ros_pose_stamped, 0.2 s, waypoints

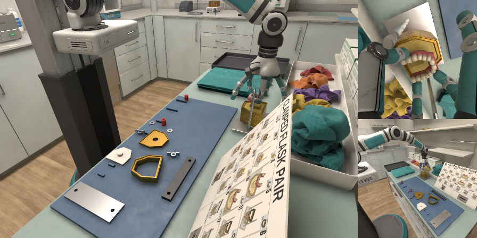R 756 6 127, -3 -1 -100, -12 99 0, 55, tips 0 -35 147, 89 -29 145, 22 30 146, -21 28 147, -90 -29 145. Base. Camera 739 -759 496, -31 78 -54, 94 35 -4
pose: {position: {x: 0.7564, y: 0.0057, z: 0.1271}, orientation: {x: 0.059, y: -0.998, z: 0.002, w: 0.015}}
gripper: {position: 0.0551}
thumb: {thumb_x: 0.0000, thumb_y: -0.0353, thumb_z: 0.1466}
index: {index_x: 0.0891, index_y: -0.0286, index_z: 0.1448}
middle: {middle_x: 0.0216, middle_y: 0.0297, middle_z: 0.1458}
ring: {ring_x: -0.0209, ring_y: 0.0276, ring_z: 0.1466}
little: {little_x: -0.0896, little_y: -0.0289, little_z: 0.1450}
base: {forward: 0.0000, left: 0.0000, turn_left: 0.000}

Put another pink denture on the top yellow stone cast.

pose: {position: {x: 0.7562, y: 0.0063, z: 0.1155}, orientation: {x: 0.058, y: -0.998, z: 0.002, w: 0.011}}
gripper: {position: 0.0402}
thumb: {thumb_x: 0.0000, thumb_y: -0.0254, thumb_z: 0.1428}
index: {index_x: 0.0888, index_y: -0.0285, index_z: 0.1449}
middle: {middle_x: 0.0188, middle_y: 0.0225, middle_z: 0.1433}
ring: {ring_x: -0.0178, ring_y: 0.0200, ring_z: 0.1438}
little: {little_x: -0.0898, little_y: -0.0293, little_z: 0.1450}
